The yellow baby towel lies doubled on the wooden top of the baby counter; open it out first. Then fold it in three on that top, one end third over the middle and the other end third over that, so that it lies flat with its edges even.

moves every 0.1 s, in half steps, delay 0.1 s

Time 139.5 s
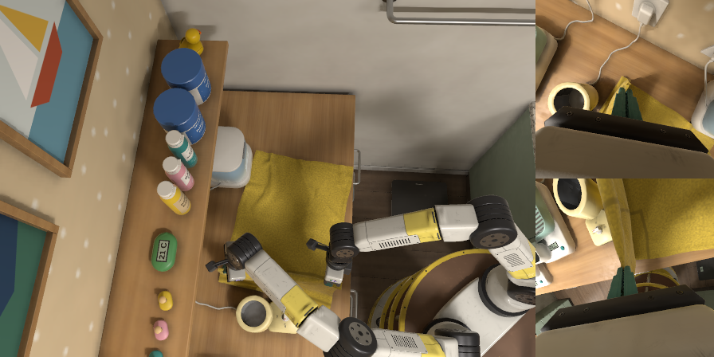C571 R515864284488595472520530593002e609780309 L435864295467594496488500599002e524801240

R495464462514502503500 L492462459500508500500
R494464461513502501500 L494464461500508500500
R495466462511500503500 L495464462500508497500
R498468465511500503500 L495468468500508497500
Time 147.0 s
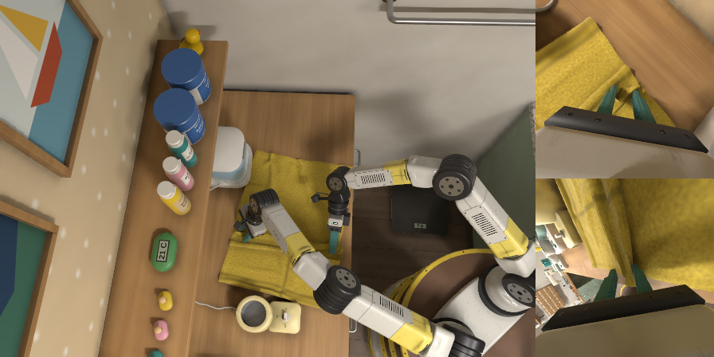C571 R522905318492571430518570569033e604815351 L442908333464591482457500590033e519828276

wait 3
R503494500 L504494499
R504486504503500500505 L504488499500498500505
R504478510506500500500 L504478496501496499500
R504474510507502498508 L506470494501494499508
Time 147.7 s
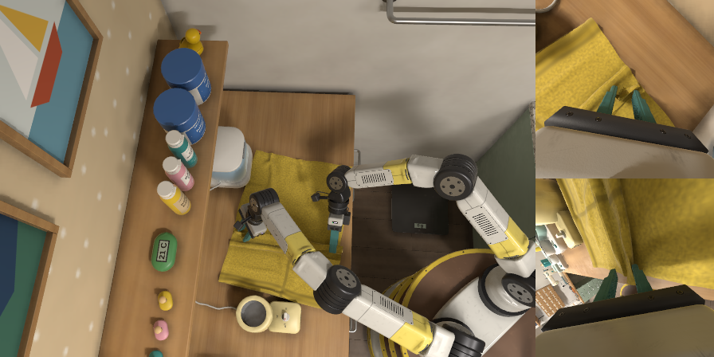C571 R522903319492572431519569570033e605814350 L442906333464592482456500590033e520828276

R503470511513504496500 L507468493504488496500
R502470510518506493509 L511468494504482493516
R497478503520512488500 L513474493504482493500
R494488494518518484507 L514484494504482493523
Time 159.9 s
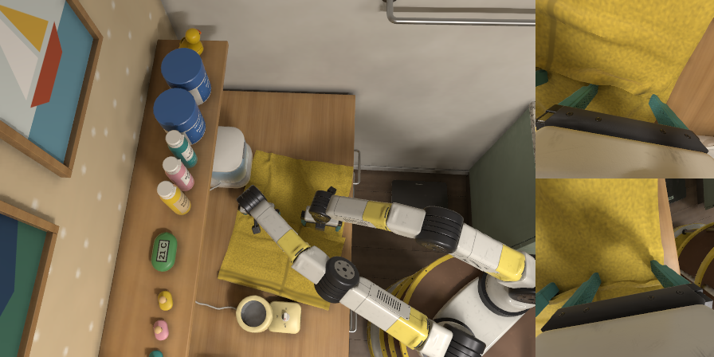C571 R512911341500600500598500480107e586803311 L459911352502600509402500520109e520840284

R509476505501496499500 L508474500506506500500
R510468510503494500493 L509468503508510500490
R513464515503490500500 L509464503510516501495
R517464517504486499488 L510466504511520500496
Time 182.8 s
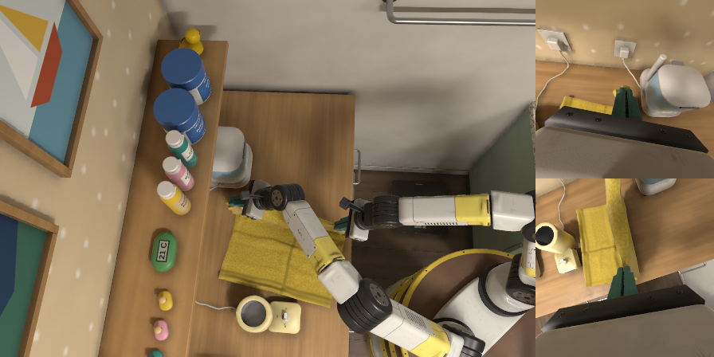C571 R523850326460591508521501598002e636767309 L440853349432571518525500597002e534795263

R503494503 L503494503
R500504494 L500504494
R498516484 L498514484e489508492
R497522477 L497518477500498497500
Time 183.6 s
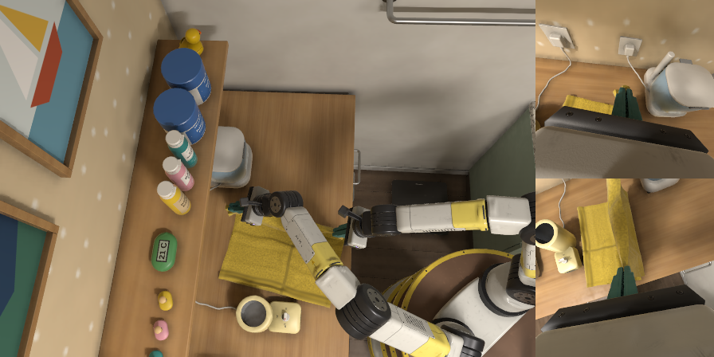C571 R522855321460591508521500598002e634767308 L439858344433572517524500597002e533795260

R498524476500500503500 L498524476
R500526475 L500524477
R498526473 L501522476
R497526475 L498522473500498497500
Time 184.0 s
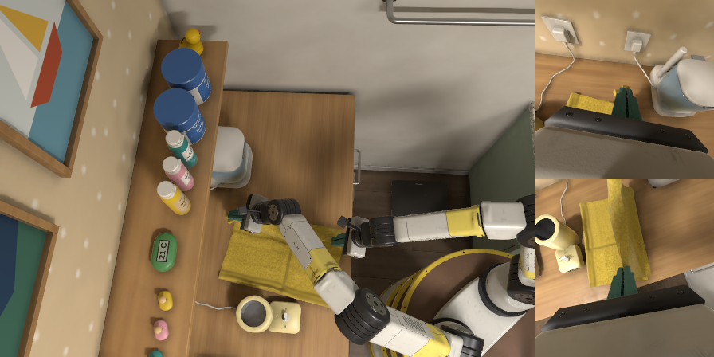C571 R521861315459591508521501598002e632768307 L438864339434573516524500597002e532795257

R495524473 L497522475
R497524475 L498522476
R497524475500498503500 L498522476499500499500
R498526476 L497524477
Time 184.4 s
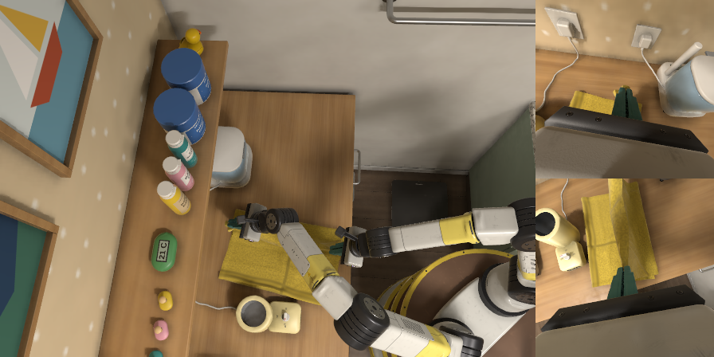C571 R519867309458591508521501598002e628769305 L437870333435574516523500597002e531795254

R498526473 L497524477499498499500
R497526472 L498524476
R498524473 L498522476e487510488
R500522477501500501500 L498522479500500497500
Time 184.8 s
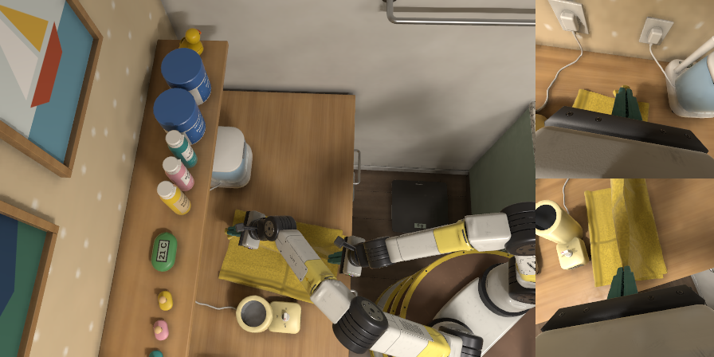C571 R518874303458590508520501598002e625770303 L435875328435575514522500598002e530795252

R500516483 L501518484
R500510489 L501508490
R503504494 L501502496
hold
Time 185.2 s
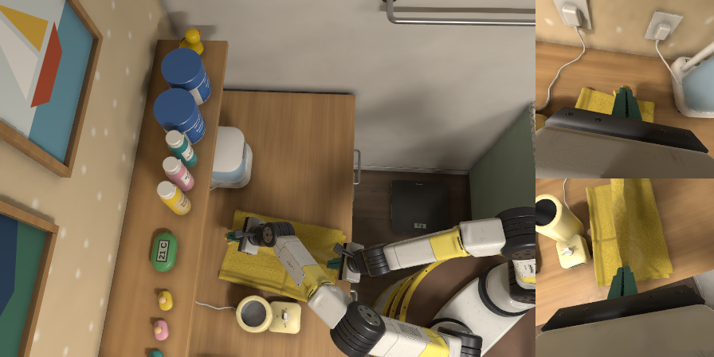C571 R517877300457590508520500598002e622770301 L435879325436576515522500598002e529796249

hold
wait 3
R501506496 L503502494
R501514490 L503510491500498500500
R501524484 L501518484
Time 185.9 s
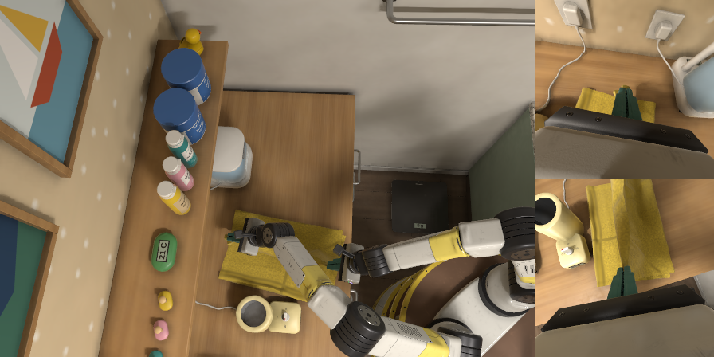C571 R517878299457590508520500598002e622770300 L435880325436576514522500598002e529797249

R500528480 L501524482
R500530480500500503500 L500526480499498499500
R500530480 L500528480
R498528482 L501528479
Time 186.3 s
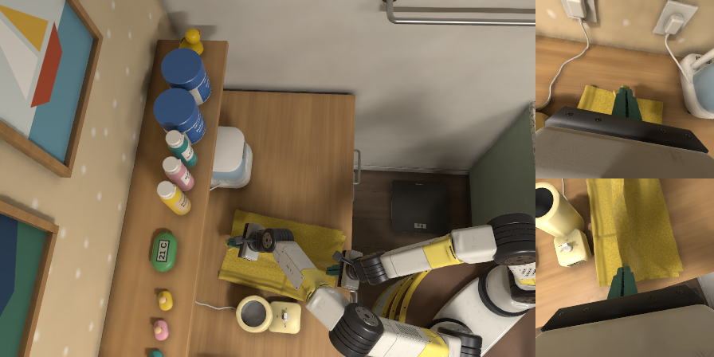C571 R517885295457590508520501598002e618772298 L434886321437576513521500598002e528797249

R498528482 L500526477
R498530479501500501500 L498526479501500499500
R497532480 L498528479
R500532480500500503500 L497526477
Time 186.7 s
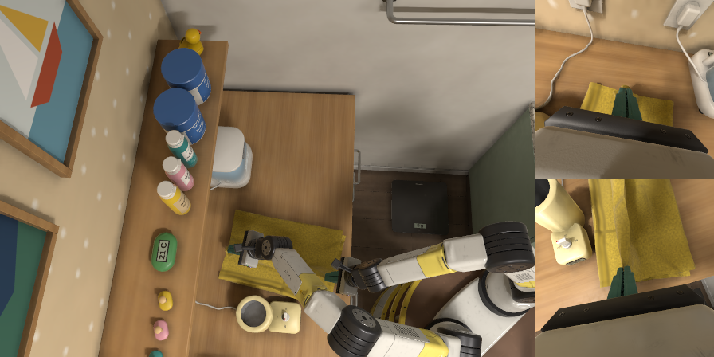C571 R515892291456589509520500598002e614774293 L433893316438577513521500598002e527798247

R500528480500500503500 L498526476
R500528480 L498526476
R498528482501500501500 L497526477
R500522486500500503500 L497522480
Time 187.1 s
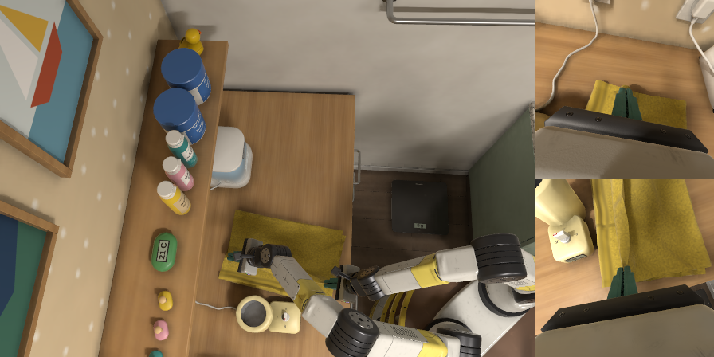C571 R515899287455589509520501598002e609776288 L432899311438577513521500598002e525800246

R501514490500500503500 L500514486
R503506494
L503498497
hold
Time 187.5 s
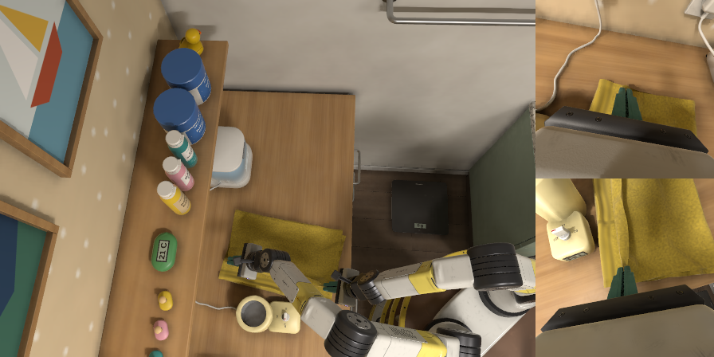C571 R514902285454588509520501598002e607778283 L432902309438577514521500598002e525801245

hold
R503502497 L503500497
R503504494 L501504496e491510497
R503506494 L503506494
R503508494 L503506494
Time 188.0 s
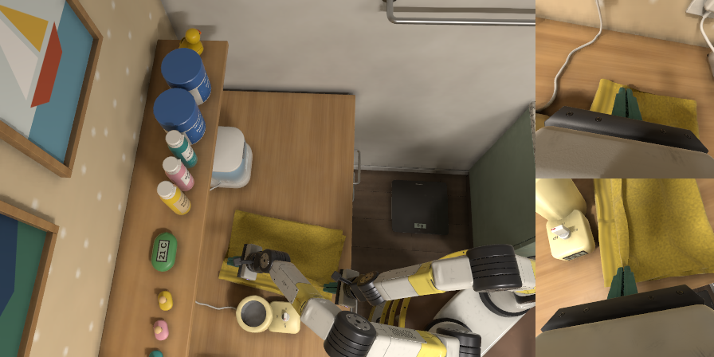C571 R514903284454588509520501598002e606778282 L431903308438577513521500598002e524801244

R501508493 L501506496
R501506493 L500506494
R501506493 L501506493
R501508493 L504508493
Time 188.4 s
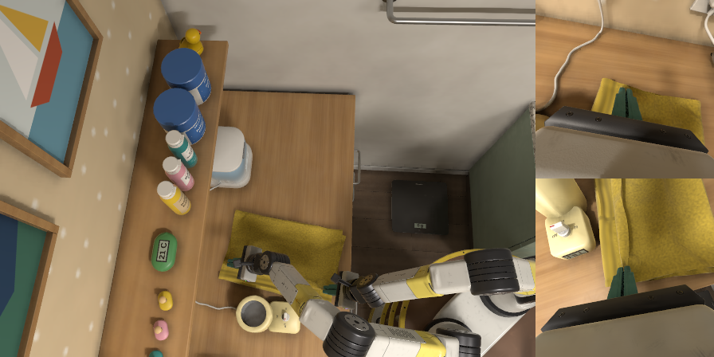C571 R514905283454588509520501598002e605779280 L431905307438577513521500598002e524802244

R501506496 L503506494
R501506496 L501504496
hold
hold
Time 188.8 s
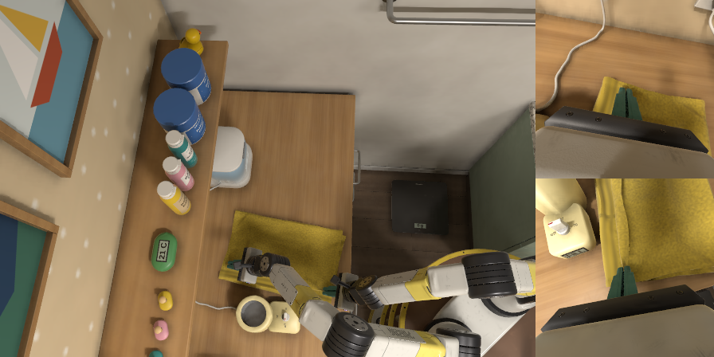C571 R514907282454588509520501598002e604780279 L431906306438577513521500598002e523803244

L503498500
hold
R503498500500500500514 L503498500500500500514
R503498497500500500507 L503496500499500501507
R501498496500500500515 L503496497499498501515
R501498496
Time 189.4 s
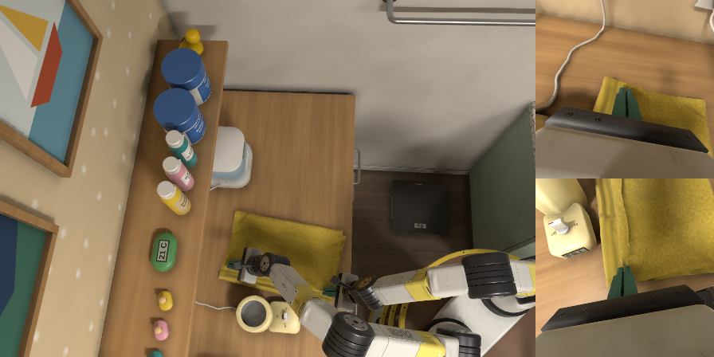C571 R514906282454588509520501598002e604780279 L431906306437577513521500598003e523803244

R501498496500500500522 L503498497500500500515
R503498494
R501498496500500500507 L503496500500500500510
R501498496
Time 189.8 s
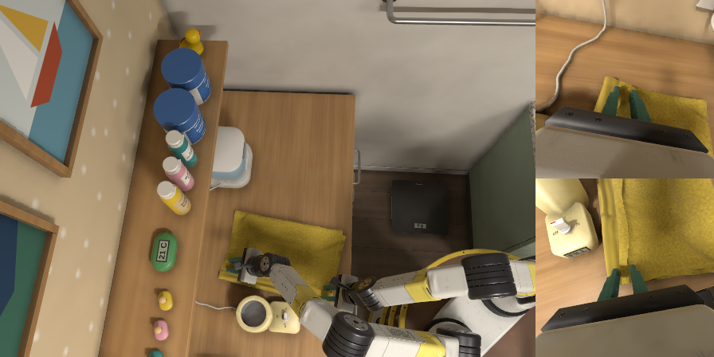C571 R514906281454589509520501598031e604780278 L431906305437577513520500598030e523803244

R501498496 L503496500500500500503
R501492499 L506490500
R503482503500500500505 L509484503501500499503
R503478506 L510480504
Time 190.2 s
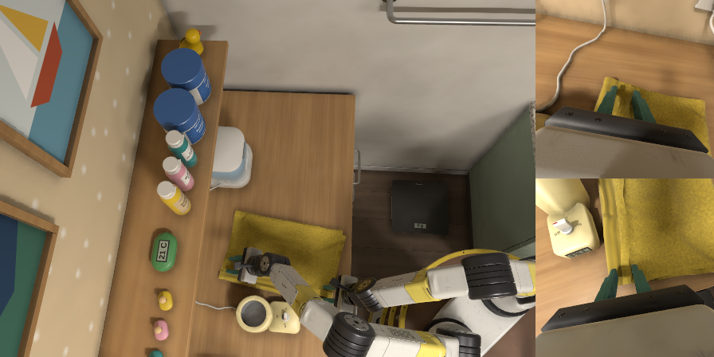C571 R513905280455589509520501598036e604780278 L431905306438577513520500598036e524802244

R503478506500500497504 L509478503499500499504
R502478510 L509474503499500499500
R502474513500500497504e506496539 L509470503500500497504
R500472514 L510470504500500497500
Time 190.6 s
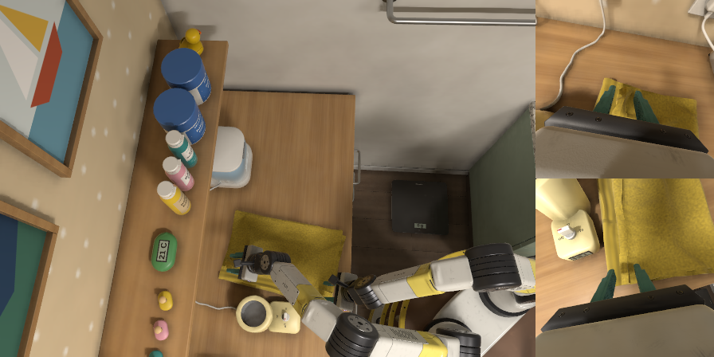C571 R513900282456589509520500598044e606778283 L433900306439578512520500598044e525800243

R497472514499500499500 L509472505
R500482508 L506482503
L504492501
hold
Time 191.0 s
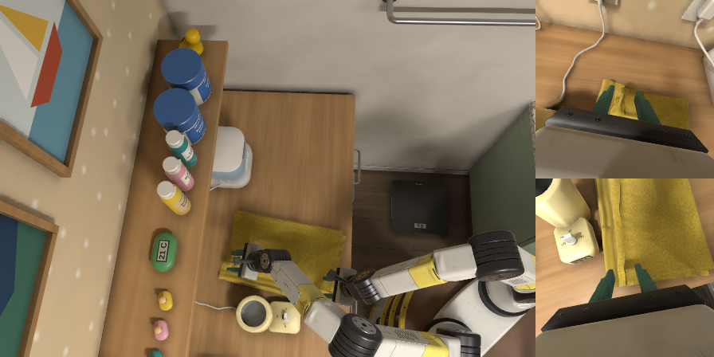C571 R513896285457590508520501598044e608777289 L434896307440579512520500598044e527797242

hold
R503498500500504500505 L504498501499504499504
R501498501500508497500 L507498501499508496505
R500498506499512496500 L510498501500512494500
R499500507499518496511 L513498501498518493510
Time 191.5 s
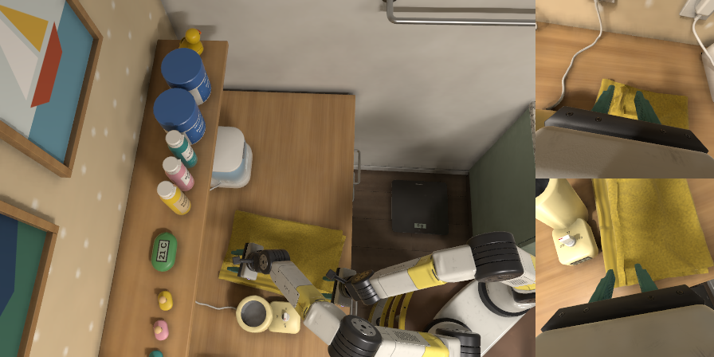C571 R512896285459591510524500597044e608777289 L434896308442580514524500597044e527798242

R500500508497524494500 L516500504497524492500
R497498509498528493505 L516500504496526490506
R497498511497528492500 L516498507496528490500
R499498510496528493505 L516496507496528490505e478532465
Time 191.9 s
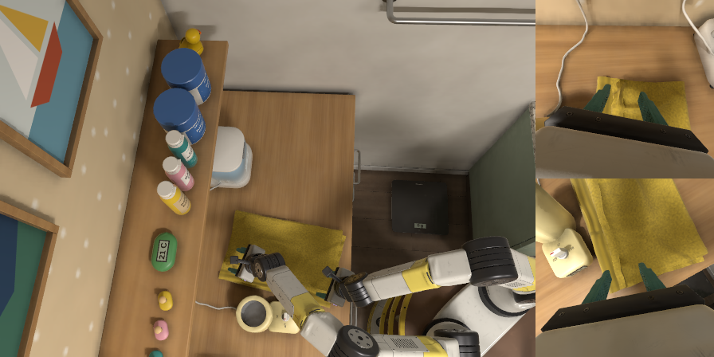C571 R511896287466593516542500591060e605779286 L437896309451584522541500591060e525800236

R499500513496528493500 L516498507496528490500
R497500511496526493505 L513498504494528492505
R497500511496528493500 L514500505493528490500
R499500510494528494505 L513498507493528490504
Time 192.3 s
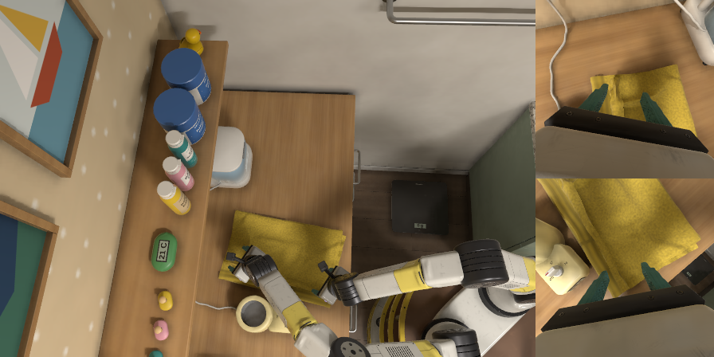C571 R510896290475595518560501580070e601782286 L440896310462588528560500580070e521805229

R497498509496526496500 L513500504493528490500
R497498509496526496504 L513500504491526492505
R497500506494528494500 L511500503490526493500
R497500509494528494505 L511500503490528493504
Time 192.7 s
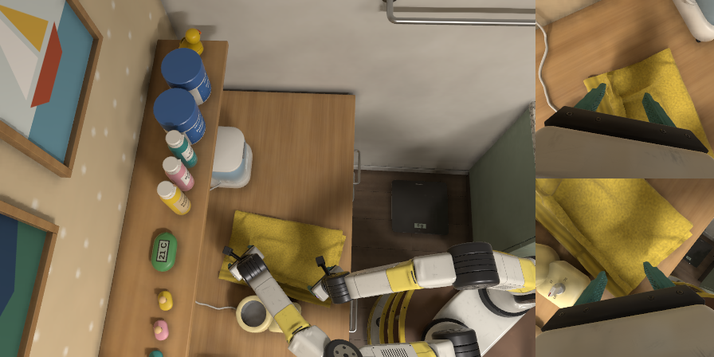C571 R509897291483597519576501565079e597785285 L442897311475593529575500566079e517812228

R497502509493526496500 L511502503490528493500
R497500509493526496504 L510502504490526493505
R499502507493528496500 L510502504489526495500
R497502506491528497504 L510502501489526495504e485534530
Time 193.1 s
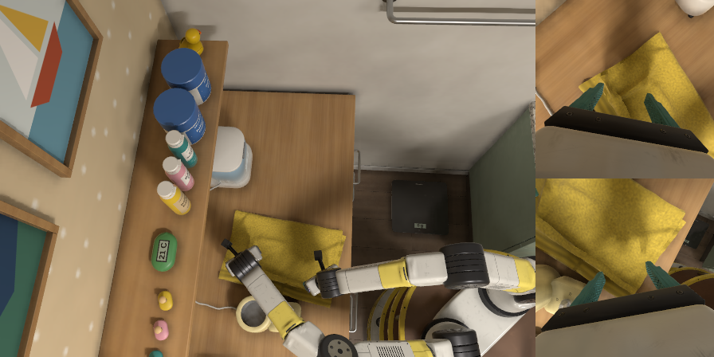C571 R508897293490598517588500548088e593789285 L444897312486596525587500549088e514817231

R496502507491526497500 L510504501489526495500
R496504507491526497504 L510506501487526496504
R496506504491526497500 L510508501486528497500
R497508506491526497504 L511508500486526497503
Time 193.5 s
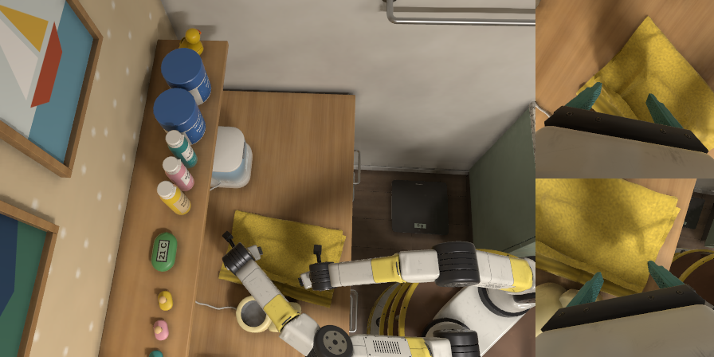C571 R506898295496599512596500529096e590793287 L445899312494598519596500529096e512823237

R496510504491526497500 L510508501486526497500
R497510503492526500503 L510508501486526497504
R499512504492526500500 L508510500486526497500
R499510504492526500504 L508508500486526500504
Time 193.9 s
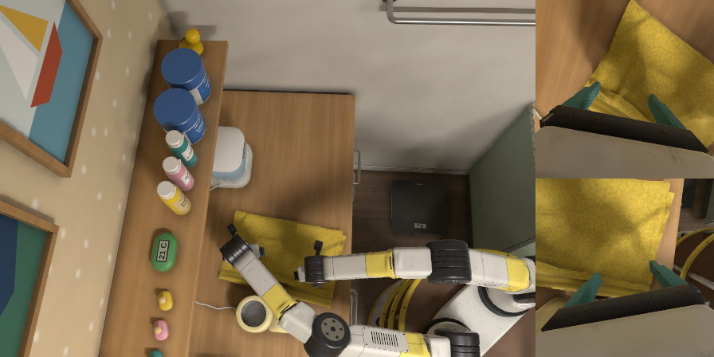C571 R505901296499600506600500509103e587796289 L447901313500600509600499509103e511826245

R497510503492526500500 L508510500484526502500
R497512503492526500500 L508510500484526502500
R496510501493524502500 L506510500487522502500
R494506500493518502503 L506508500490518502503
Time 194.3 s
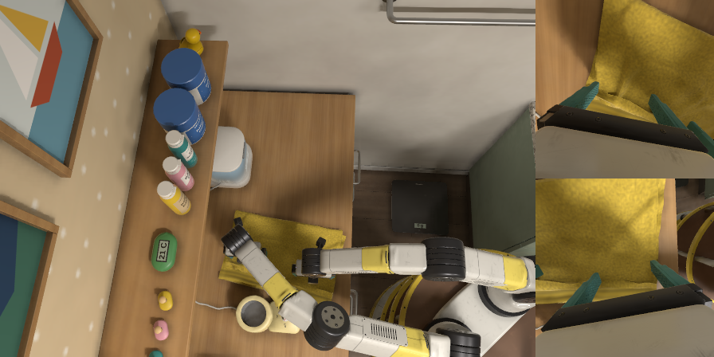C571 R504904297500600499599500488107e585799291 L448904313500600498599500489107e511829252

R497504500494512503500 L504504499493514502500
R501504501496508501500 L504502499496508501500
hold
L503498500
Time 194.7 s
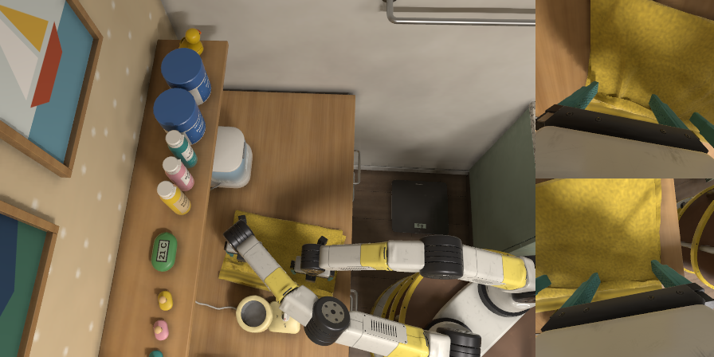C571 R503905297499600496598500480110e584800292 L448905313499600493598500480110e512830255

hold
hold
hold
R503500500 L504500499
R503504497 L503502497
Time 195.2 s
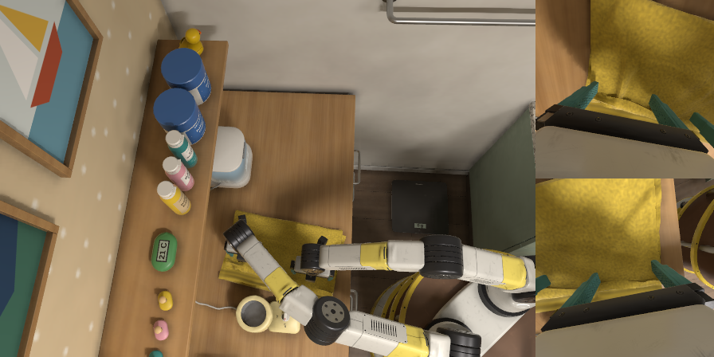C571 R503905297499600496598500480110e584800293 L448905313499600493598500481110e512830256

R503508497 L503506497
R503508497 L503508497
R503508497 L503508497
R503510497 L503508497
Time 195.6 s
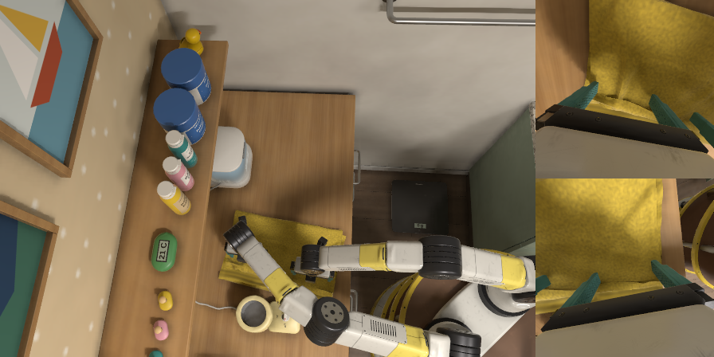C571 R503907296499600496598500480110e583801292 L448907312499600493598500481110e511831255

R503508497 L504508499
R501506496 L504506499
R501506496 L503504497
R503506497 L501504499
